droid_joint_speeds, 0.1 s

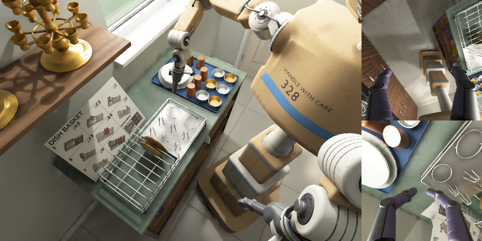R joints 46 88 -82 110 -52 -23 49, 237 -537 1003, 11 -14 -98, 54 84 -6, 18, tips 0 -18 146, 0 17 146. L joints 130 6 -121 70 -82 46 -124, 440 172 1338, 0 0 -100, 0 -100 0, 126, tips 0 75 146, 0 -74 147. Torso joints 731. Base. Camera 614 93 1848, -30 -44 -85, -84 55 1

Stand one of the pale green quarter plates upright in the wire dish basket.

[-0.28, 0.14, -0.21, -0.17, 0.24, -0.20, -0.68, 0.86, 0.000, 0.000, 0.000, 0.000, 0.000, 0.000, 0.00, 0.00, 0.00, 0.00, 0.00, 0.00, 0.00, 0.00, 0.000, 0.000, 0.000, 0.000, 0.000, 0.000, 0.000, 0.000, 0.000, 0.00]
